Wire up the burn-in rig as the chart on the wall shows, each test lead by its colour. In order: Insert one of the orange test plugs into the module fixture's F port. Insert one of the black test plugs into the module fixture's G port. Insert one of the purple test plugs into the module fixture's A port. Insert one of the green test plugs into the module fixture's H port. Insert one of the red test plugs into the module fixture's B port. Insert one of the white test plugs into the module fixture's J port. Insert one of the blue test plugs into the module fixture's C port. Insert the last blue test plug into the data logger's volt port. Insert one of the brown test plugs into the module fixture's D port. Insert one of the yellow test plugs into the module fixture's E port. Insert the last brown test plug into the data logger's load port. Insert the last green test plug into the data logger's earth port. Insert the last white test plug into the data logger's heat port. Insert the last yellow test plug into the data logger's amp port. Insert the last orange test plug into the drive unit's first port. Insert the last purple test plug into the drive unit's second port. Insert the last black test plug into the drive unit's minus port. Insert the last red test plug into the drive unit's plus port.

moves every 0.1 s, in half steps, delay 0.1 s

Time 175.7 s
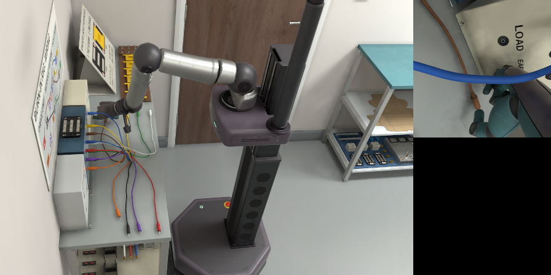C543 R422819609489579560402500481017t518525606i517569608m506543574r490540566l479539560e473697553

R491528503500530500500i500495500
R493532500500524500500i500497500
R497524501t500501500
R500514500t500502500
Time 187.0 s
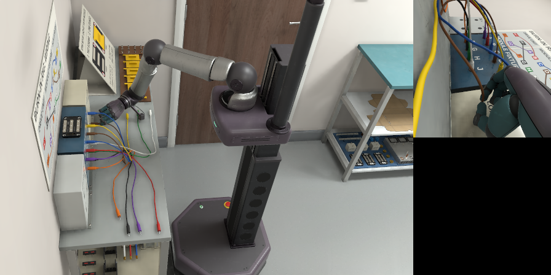C543 R417809587419544460516450415000t518537605i519554607m506544573r490540565l479539559e476720599

R489498498t500506497i500495497m500500497r500500497l501501497
R483498496t500505498i500496498m500500497r500500497l500500498
R480498494t500504499i500496499m500500497l500500498
R476496494m500500497r500500497l500500498
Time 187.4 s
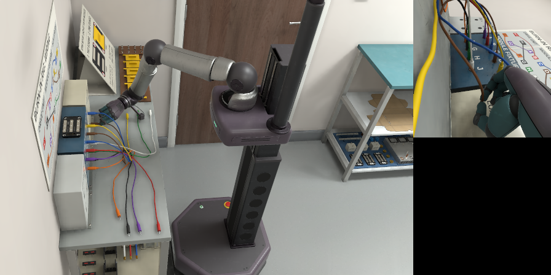C543 R417809587419544460516450415000t518537605i519554607m506544569r490540561l479540555e476721599

R477498492i501497499m500500497l500501498
R477496492499500502500t500503499m500500497r500501498
R474496492m500501498l500501499
R474496492t499505499i500494498r499501499l500501499
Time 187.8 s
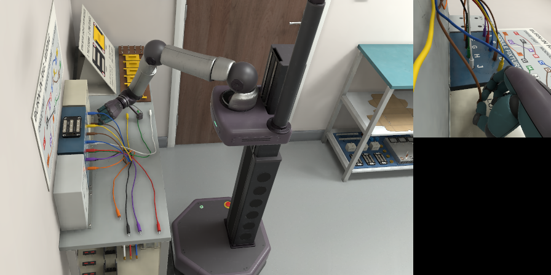C543 R415809587420544460516450415000t519537604i519555607m506544565r490540558l479540553e476721599

R477498492t500508498i501492497m500501499r499501499
Rt500510497i501491497l500501499
Ri502490497r500502499
Rt500511497
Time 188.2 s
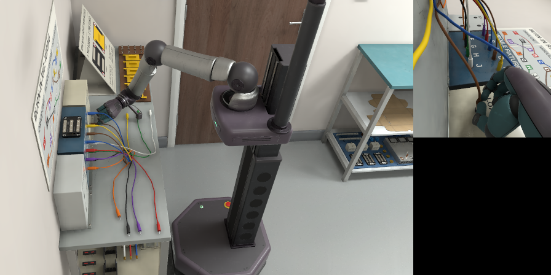C543 R415808587420544460516450415000t519537604i519555606m506545563r490541557l478542552e476721599

Ri501490496
hold
Rt501507498i494493497
Rt501502501i495495499
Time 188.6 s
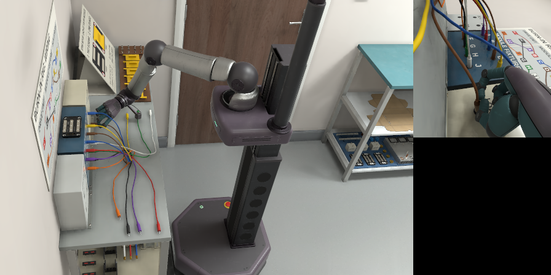C543 R414808586420543459516450415000t517543601i526553605m506545563r490543556l478542551e476721599

R491506496t502501502i497495499m500499501r500500501l501499501
R502506497t501495504i499501500m500499505r500498504l500500503
R507506497t501490506i499506501m500499509r500498508l501498506
R508506498t501489506i499508501m500501507r500499505l500499504
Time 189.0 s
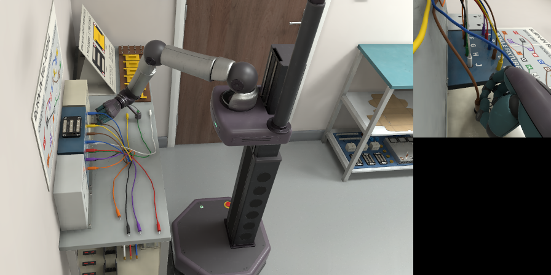C543 R414808587419543460516450415000t517543600i520554607m506544564r490543557l478541552e476721599

R510506499t501487507i499506501m500501504r500500502
R514508500t502488507m500500503r500500502l500500502
R519508500t503489506
R520504499r500500502
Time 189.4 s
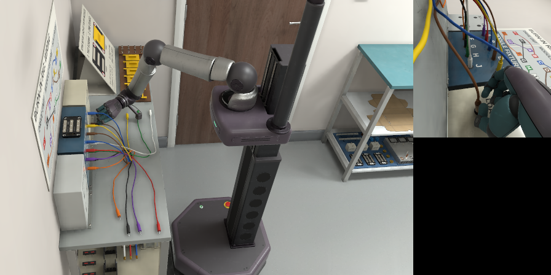C543 R414808587419543460516450415002t515536603i518562608m506545572r490541563l478540557e476721599

R519498500t500502499r500500502
Rt499504498l500499501
Rt499504498
hold
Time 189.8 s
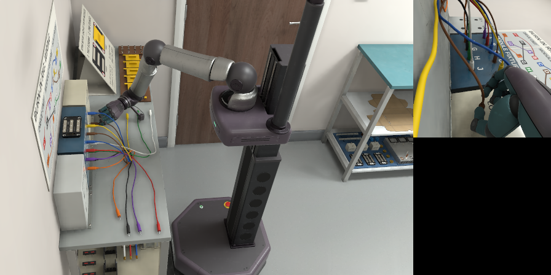C543 R417809587419543460516450415008t518530607i518562608m506544574r490541566l478540559e476721599

hold
R503500499t500504500i500495500
R503502499
Ri500495500
R500500500t500502500i500498500
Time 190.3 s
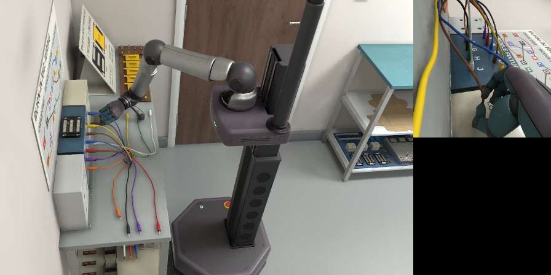C543 R417809587419543460516450415004t517534606i518560608m506544574r490541566l478539559e476721599

R496500499t500502500
R489498498t500499500
R486498496t501501498i501495498m500500499r500500499l501500500
R483496493t501506496i502491496m500500497r500500497l501500497
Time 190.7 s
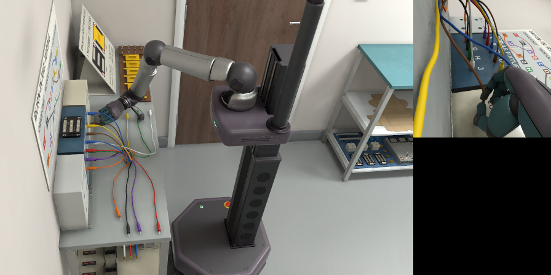C543 R417810587419543460516450415000t518536606i518557608m506544574r490541566l478539559e476721600

R484496495t501509495i502490495m500500497
R482494495t500506498i501494497m500500497r500500497
R477494495t500505498m500500497r500500497l501501498
R474494495m500500497l501501498
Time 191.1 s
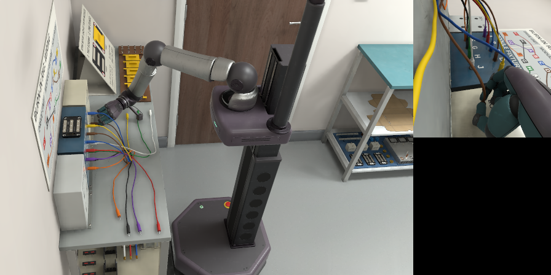C543 R415809587420543459516450415000t519536605i519555607m506544571r490541563l479539557e476722599

Rt499506498m500500497r500500497l500501498
R483496496i501493497m500500497l500500498
Rt499508498i501492497m500500497r500500497l500500498
Rm500500497l500501498
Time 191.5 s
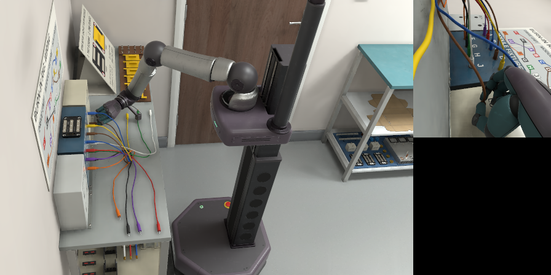C543 R414809586420544460516450415000t520536605i520555606m506544567r490541560l479540554e476722599

Rt499508497m500500497r500501498
Rm500501498l500501499
R486496496
R489498495t499505499i500496499m500500502r500500501l500500501
R492500497501498498500t498498502i499504500m500499506r500500504l500500503
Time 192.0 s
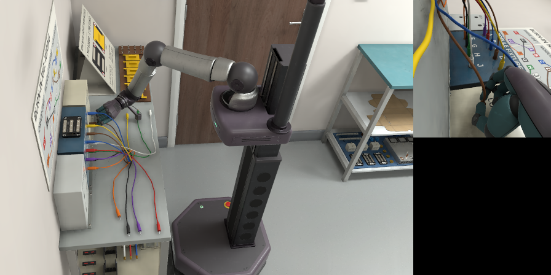C543 R414809586420543460516450415000t520536605i520555606m506545563r490541557l478541552e476722599

R497500498503492488500t498494502i498509501m500497509r500499504l501498507
R501500498506484473500t498492503i498510502m500499508r500499507l500499504
R504498501508478462500t497491504i498509502m500500505
R508496503509476458500i499503501l500500502
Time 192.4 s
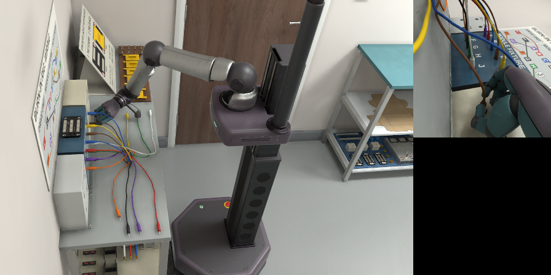C543 R414810586423548458516450415005t519533605i518563607m506542572r491540563l479540557e475721598

R522488510506484468500t500499500m500501501
R537480520504496479500t500501499i500499500
R554474531506512487500l500499501
R561472538508528488500
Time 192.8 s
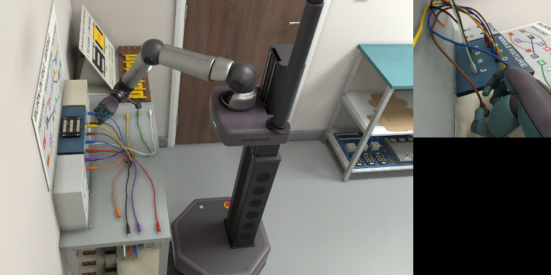C543 R417809588438563453514450414012t517528607i517566608m506544574r490540566l479540559e474718596

R560478539510538488500
R552486537512546489500
R547492533513548487500
R543494533513550487500
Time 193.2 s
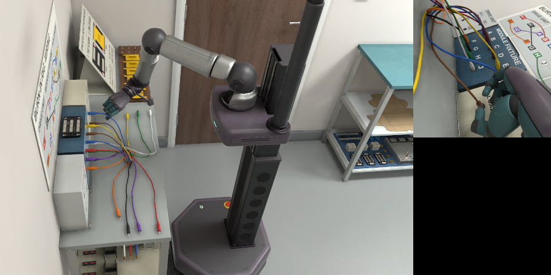C543 R425806594435568467496454411011t517528607i517565608m506544574r490540566l478539560e475706596

R543496533514550485500
R542496535514550485500
R544496536513550484500
R544496536513550487500
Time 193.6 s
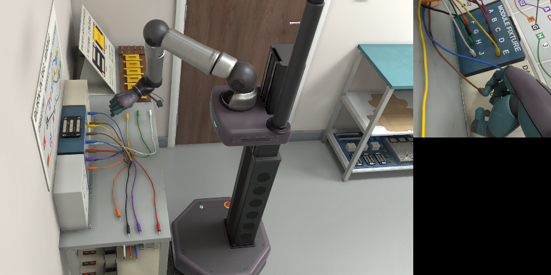C543 R432806601435575493466463414011t517528607i517565608m506544574r490540566l478539560e477697594

R544498536513550487500
R542498537514550485500
R542500537513550484500
R541500539514550485500
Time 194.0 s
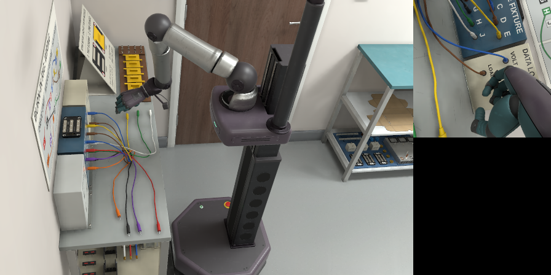C543 R439806608442580516441472424011t517528607i517565608m506544574r490540566l478539560e478690592

R540500538514552485500
R540502538514552485500
R539504535514552485500
R539506535513550487500
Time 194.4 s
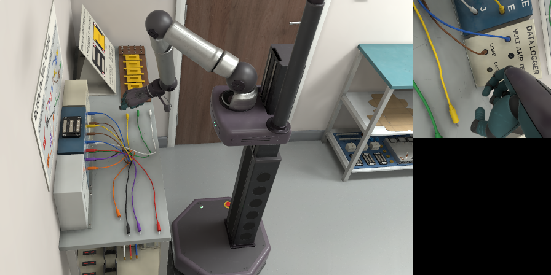C543 R445806615455582536420482442011t517528607i517565608m506544574r490540566l478539560e479685588

R536508533513550487500
R533512534513550487500
R531522532514550485500
R530532531514550485500
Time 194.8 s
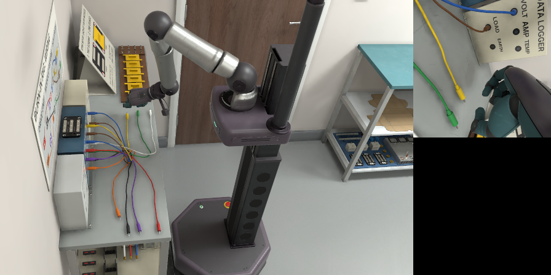C543 R451808621473581551407492465011t517528607i517565608m506544574r490540566l478539560e479683583

R524548525510542488500
R518558517508530491500
R512548510505518496500
hold
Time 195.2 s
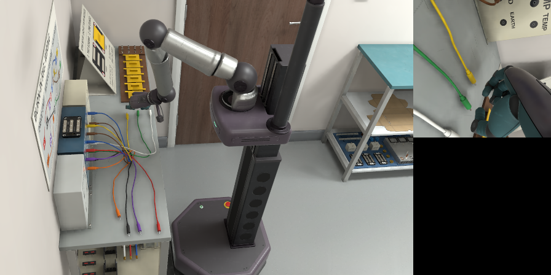C543 R455815625490580560401499485011t517528607i517565608m506544574r490540566l478539560e475688577

hold
hold
hold
hold
R497516501t500502499i500498499
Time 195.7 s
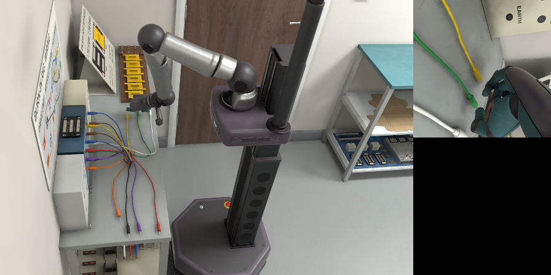C543 R456817625492579561401499488011t517528607i517565608m506544574r490540566l478539560e474692575

R494532501t501507497i501492496m500500498r500500498l501500498
R494540501t501503499i501497499m499500500r499500500l501500500
R496536502t501508497i501492497m500500498r500500498l500501498
R499526502t500499501i500500501m500500501r500500501l500500501
